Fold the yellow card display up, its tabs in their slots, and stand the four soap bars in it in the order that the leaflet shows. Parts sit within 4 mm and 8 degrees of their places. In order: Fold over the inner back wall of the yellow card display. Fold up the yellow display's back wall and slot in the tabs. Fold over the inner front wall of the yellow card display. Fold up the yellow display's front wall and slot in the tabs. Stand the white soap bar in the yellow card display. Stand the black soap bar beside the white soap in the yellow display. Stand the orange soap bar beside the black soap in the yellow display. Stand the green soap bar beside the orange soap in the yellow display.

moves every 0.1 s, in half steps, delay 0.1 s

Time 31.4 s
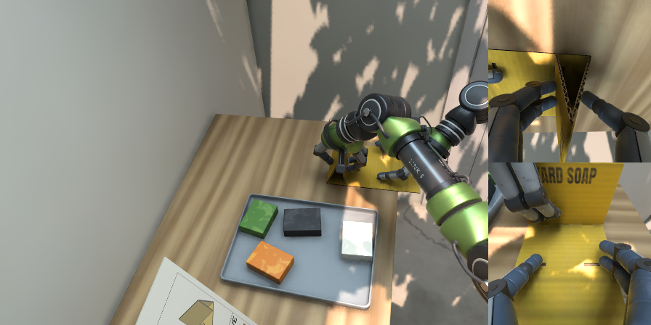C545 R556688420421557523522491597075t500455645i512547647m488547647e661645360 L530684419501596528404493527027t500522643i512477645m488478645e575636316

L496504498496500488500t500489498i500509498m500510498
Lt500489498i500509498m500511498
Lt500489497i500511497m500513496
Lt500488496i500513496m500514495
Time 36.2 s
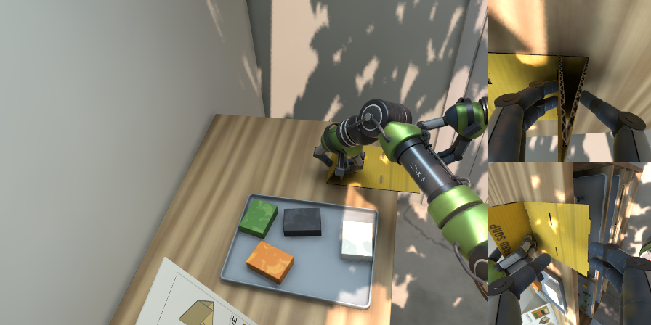C545 R577682416434575501574564480049t500466646i512532647m488533647e676645342 L529687420497595530404488527023t500520644i512480645m488480645e575636316

R468546508
R458526513
R459504511
R468486510t500501500i500499500m500499500
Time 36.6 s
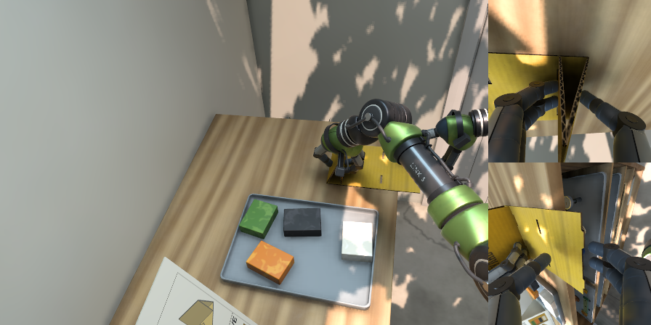C545 R573690417434575501573565479049t500466646i512532647m488533647e674645345 L529687420497595530404488527023t500520644i512480645m488480645e575636316

R481474505t500505499i500497499m500497499
R492464503t500504500i500496500m500497500
R502466501t500505500i500495500m500499500
R507472499499500497500t500508500i500492500
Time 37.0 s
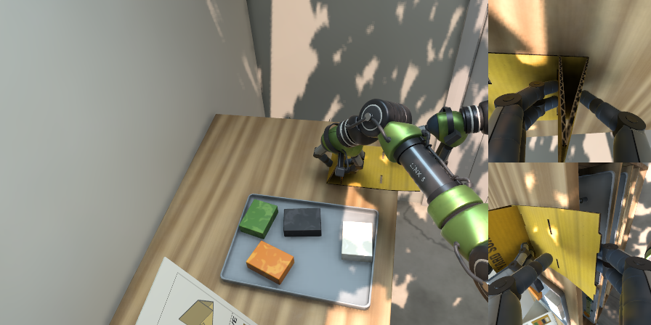C545 R570686418434575501573565479044t500470645i512530647m488532647e673646347 L529687420497595530404488527023t500520644i512480645m488480645e575636316

R507478499496500490500t500502499i500498499m500498499
R503480499493500480500t500506498i500494498m500493499
R495480502492500468500t500510496i500490497m500488498
R488478504488500460500t500517493i500484495m500484496
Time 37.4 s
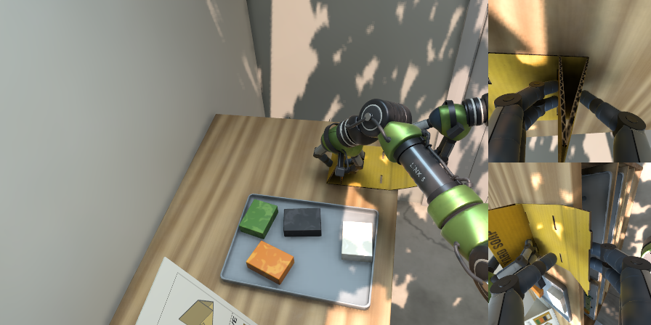C545 R571682418439579499578559478036t500476644i512528646m488530646e672646348 L529687420497595530404488527023t500520644i512480645m488480645e575636316

R480480507486500455500t500514495
R475482509487500453500t500510497i500488497m500488497
R471486512487500453500t500506499i500491498m500491498
R471488512488502456500t500502501i500494500m500495500
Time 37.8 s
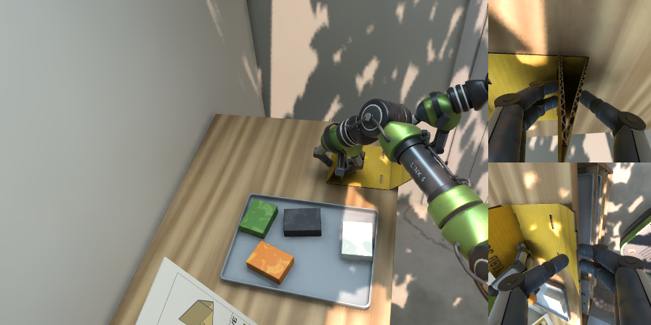C545 R569680418457590494588540475008t500491639i512516643m488517643e666646355 L529687420497595530404488527023t500520644i512480645m488480645e575636316

R476490510491502466500t500502500i500495499m500496499
R482494506495502476500t500502500i500495499m500496499
R490498502496500488500t500507498i500490498m500491498
Rt500507498
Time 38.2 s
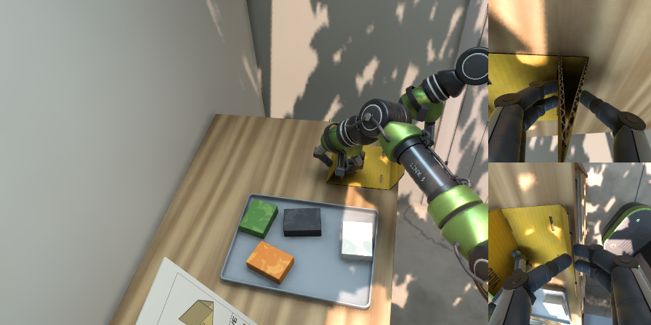C545 R566678419476596489594520473001t500494639i512512643m488513643e657644363 L529687420497595530404488527023t500520644i512480645m488480645e575636316

Rt500507498i500490497m500492498
Rt500508497i500490496m500491497
Rt500509496i500489496
Rm500490497
Rt500509496
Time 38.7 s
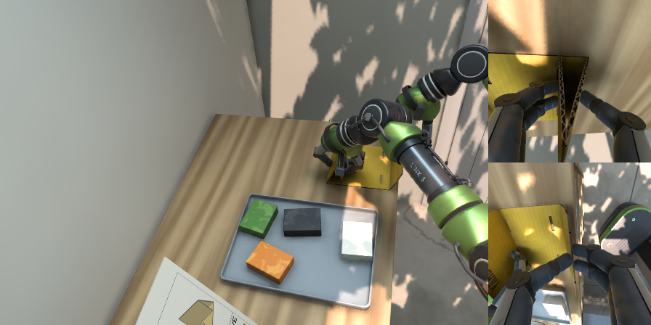C545 R565678419478597488595518473000t500496640i512510644m488511644e656644364 L529687420497595530404488527023t500520644i512480645m488480645e575636316

Ri500488495
R497502501t500510496m500490496
hold
R495502502500500496500
R492502503498500490500
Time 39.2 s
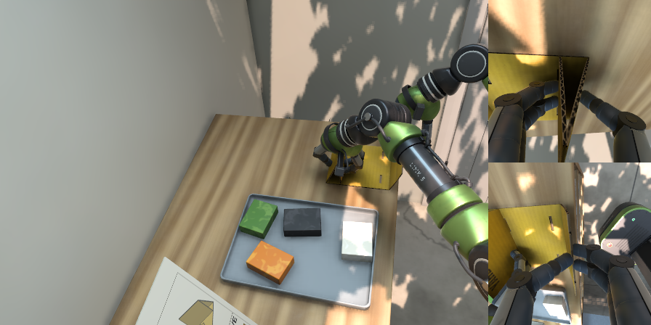C545 R565678420479597488595518473000t500496641i512510645m488511644e656644364 L529687420496595530404488527023t500520644i512480645m488480645e575636316

R485502505494500482500t500510495i500487495m500489496
R480502507493500471500
R475504507489500463500
R475504507489500459500
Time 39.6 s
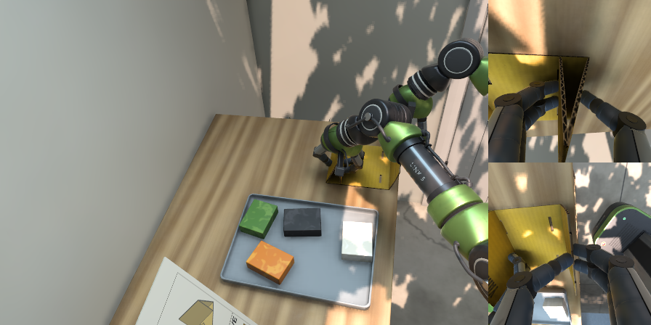C545 R563677420492598484596504472000t500496641i512510645m488511645e648642370 L529687420496595531405488527023t500520644i512480645m488481645e575636316

R485508505488500456500
R502510501488500456500
R517514496488500456500
R526520494487500458500m500487495
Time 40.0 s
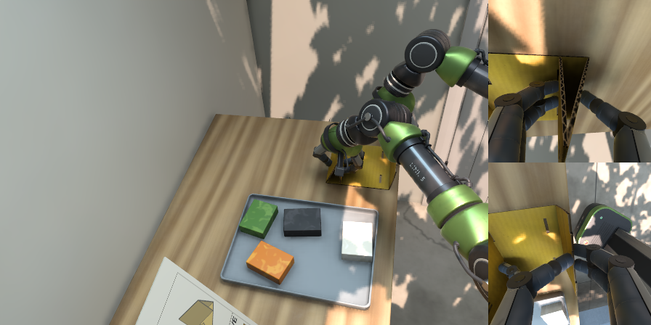C545 R563678421512597478594482473000t500497640i512510645m488511645e639638375 L529687420496595531405488527023t500520644i512480645m488481645e575636316

R526528494489500463500
R521538496493500471500
R512546496495500481500t500508497i500486494m500484493
R504552500
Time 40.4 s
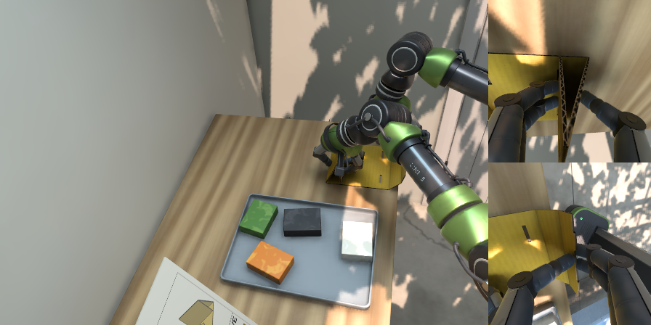C545 R567681419530591473589463474000t500498639i512511645m488513646e634635379 L529687420496595531405488527023t500520644i512480645m488481645e575636316

R497548501
R492540503t500505498i500484493m500483492
R490528502
R493516501500498500500
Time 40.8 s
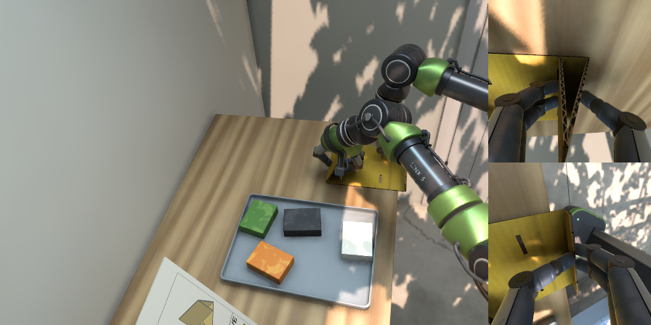C545 R567687419533590472588459474000t500498640i512511646m488512646e633635379 L529687420496595531405488527023t500520644i512480645m488481645e575636316

Rt500507496m500485493
hold
hold
R497512501499500497500
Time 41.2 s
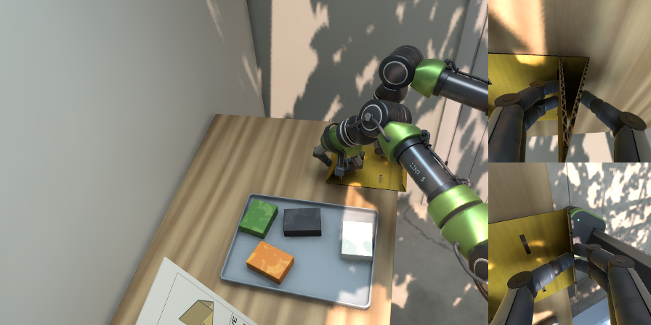C545 R566687420534590472588459475000t500497640i512511646m488512645e632634380 L529687420496595531405488527023t500520644i512480645m488481645e575636316

R496512500498500495500
R493514501498500490500
R492516503496500488500
R492514503
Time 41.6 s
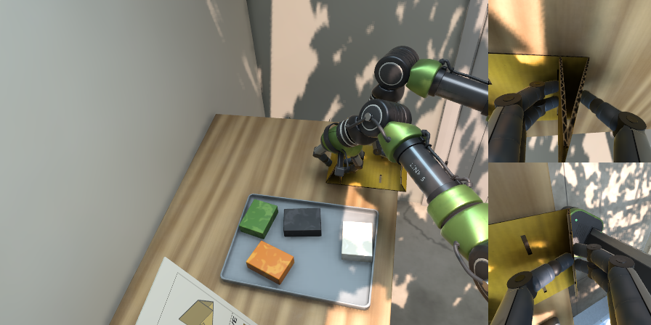C545 R566688420537588472586456475000t500497640i512511645m488511645e630633381 L529687420496595531405488527023t500520644i512480645m488481645e575636316

R496510500499500497500i500485493m500487494
R502502501504500512500
R507496499507500525500t500507497i500487495m500490496
R510488498509500536500t500504499i500490496m500492497
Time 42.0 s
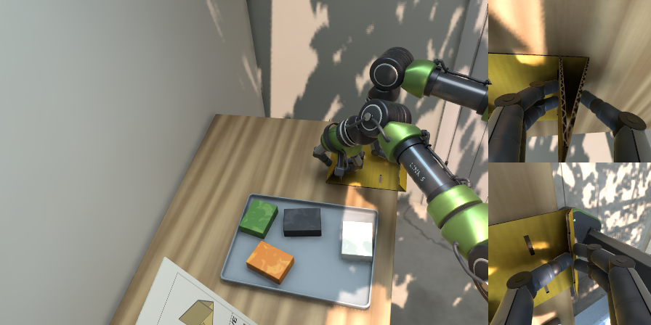C545 R565688420537588472586456475000t500496641i512511645m488511645e628632381 L529687420496595531405488527023t500520644i512480645m488481645e575636316

R512482498511500541500t500502500i500493498m500495499
R512478496511500546500t500501499i500498499m500498499
R512480496513498547500t500500499i500501500m500500499
R515488495513498547500t500499499i500502500m500502500
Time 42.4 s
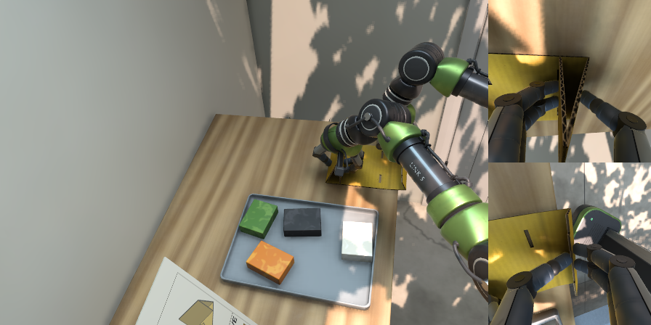C545 R566685420516596477594478473000t500494642i512512646m488512645e639638376 L529687420496595531404488527023t500520644i512480645m488481645e575636316

R515496495513500547500t500501500i500499500m500499500
R513508495511500546500t500499500i500501500m500501500
R508516497511500546500t500496501i500504500m500504500
R500520500512500544500t500481502i500514500m500515500
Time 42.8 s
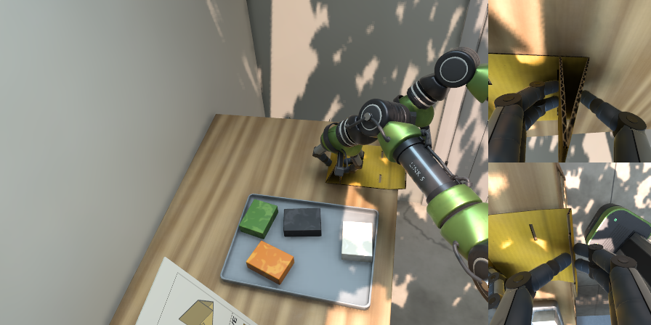C545 R568685419491598484596504473003t500494641i512514646m488513645e652643367 L529687420496595531404488527023t500520644i512480645m488481645e575636316

R490518502512500540500t500489503i500507500m500507501
R481510505509502534500t500485502i500511500m500511501
R474502506508502527500t500489502m500507501
R470492509505500519500t500490501i500506500
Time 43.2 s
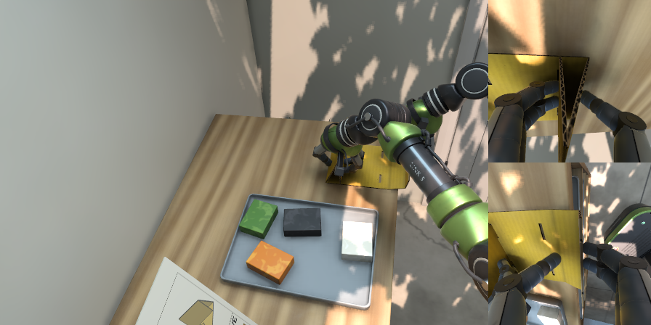C545 R565687420469594491592528474034t500476645i512527646m488527646e660645361 L529687420496595531405488527023t500521644i512480645m488481645e575636316

R468482508504500512500i500503501m500503501
R468474510m500501500
R468470508
R466472509501500498500i500498499m500497499
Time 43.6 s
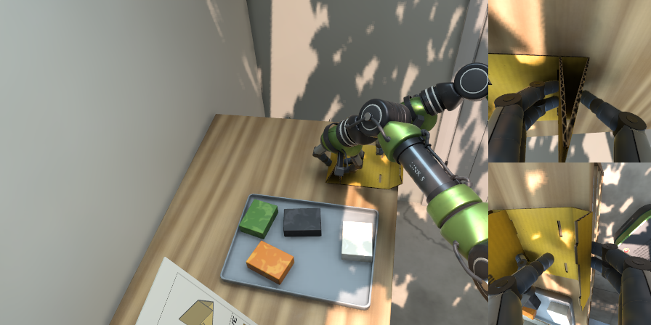C545 R561684421464593492591533474045t500470645i512531647m488533647e659645361 L529687420496595531405488527023t500521644i512480645m488481645e575636316

R464478509499500497500i500497499
R466486509498500495500m500495499
R471490507499500493500t500504500i500498499m500499499
R478494506i500499500
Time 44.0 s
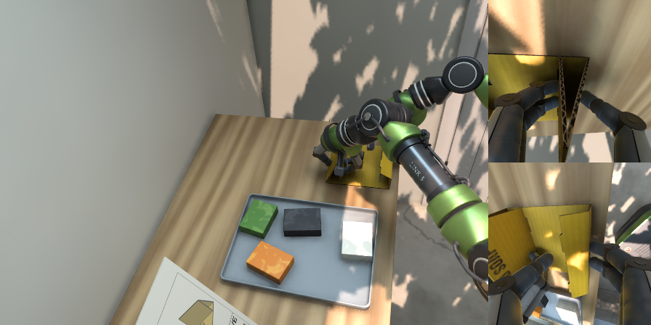C545 R556681423465593492591531474045t500470645i512533647m488532647e655644365 L529687420496595531404488527023t500521644i512480645m488481645e575636316

Rt500504501
Rt500504500i500499499m500499500
Rt500505500i500499499m500500501
Rt500502499i500497499m500498500
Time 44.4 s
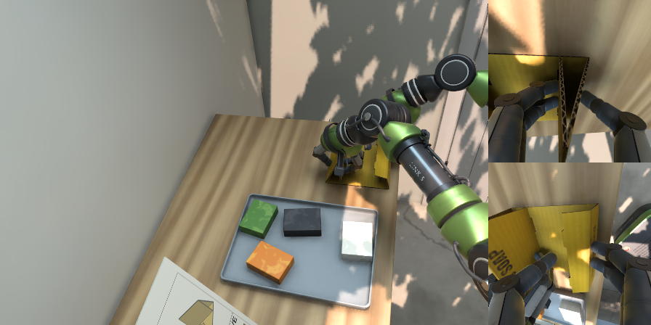C545 R554680423467594491592530474043t500475646i512536647m488534647e652643367 L529687420496595531404488527023t500521644i512480645m488481645e575636316

Rt500504498i500494499m500495499
hold
Rt500503499i500493499m500494499 L503528493
hold
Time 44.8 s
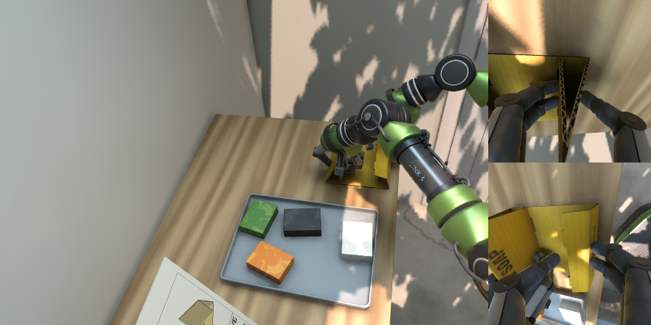C545 R554680423467594492592530474037t500480644i512535646m488533646e652643367 L529687420496595531404488527023t500521644i512480645m488481645e575636316

hold
Rt500501501
Rt500501501i500495500m500496500
Rt500501500
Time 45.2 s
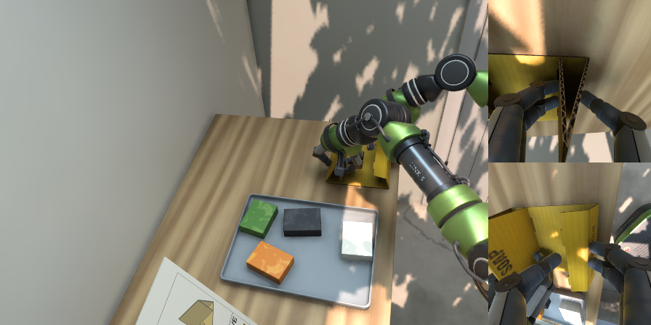C545 R554680423467594492592530474034t500481644i512533646m488531646e652643367 L529687420496595531405488527023t500521644i512480645m488481645e575636316

Rt500502500i500494500m500495500
Rt500502499
Ri500494499
R498502499t500502499i500494499m500496499
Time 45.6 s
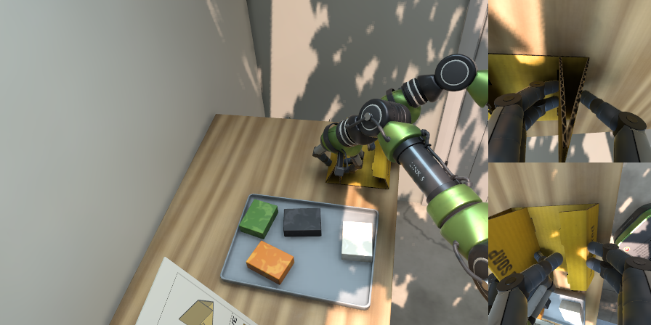C545 R554680423467594492592530474030t500483644i512531647m488529647e652643367 L529687420496595531405488527023t500521644i512480645m488481645e575636316

hold
Rt500501500
hold
Rm500497500
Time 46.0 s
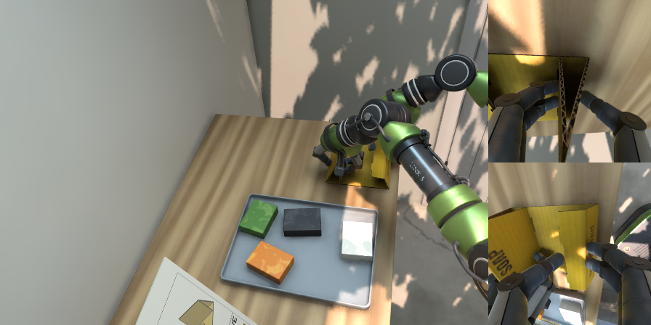C545 R554681423467594492592530474027t500484643i512530646m488528646e652643367 L529687420496595531405488527023t500521644i512480645m488481645e575636316

Rt500501500
hold
Ri500495499
Rt500501500m500497499
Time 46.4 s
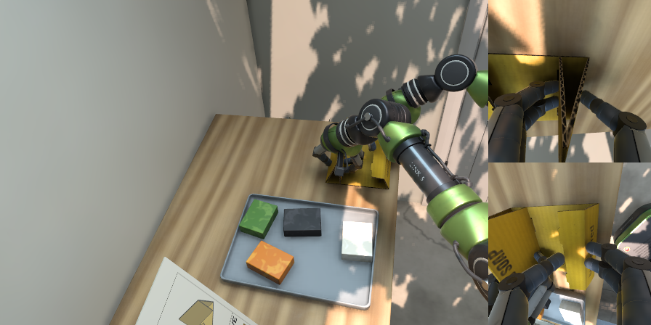C545 R554681423467594492592530474026t500485643i512529646m488527646e652643367 L529687420496595531405488527023t500521644i512480645m488481645e575636316

hold
hold
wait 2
Rm500498500
hold
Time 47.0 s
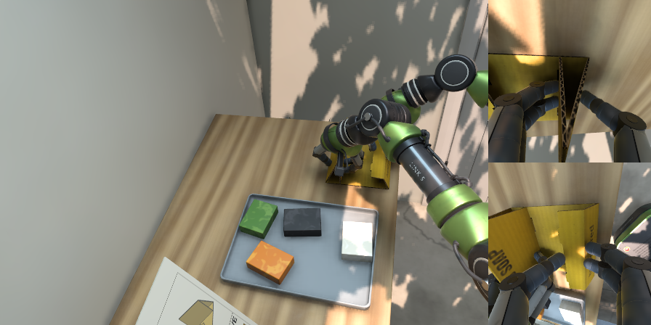C545 R554681423467594492592530474024t500486643i512529646m488526646e652643367 L529687420496595531405488527023t500521644i512480645m488481645e575636316

hold
Ri500496500m500498500
hold
Ri500496500
